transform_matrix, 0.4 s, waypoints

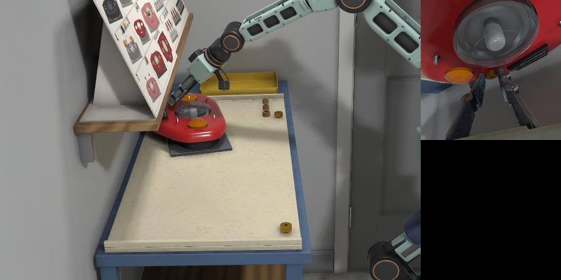R 774 -222 106, 64 -30 -71, 42 91 0, 28. Base. Camera 525 1719 809, 7 -91 -40, -100 -6 -5
matrix: -0.641 0.420 0.643 0.774 0.297 0.908 -0.296 -0.222 -0.708 0.001 -0.706 0.106; gripper: 0.028
base: 0.000 0.000 0.000

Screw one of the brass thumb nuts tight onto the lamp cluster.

matrix: -0.641 0.424 0.640 0.790 0.300 0.905 -0.300 -0.226 -0.707 -0.001 -0.708 0.105
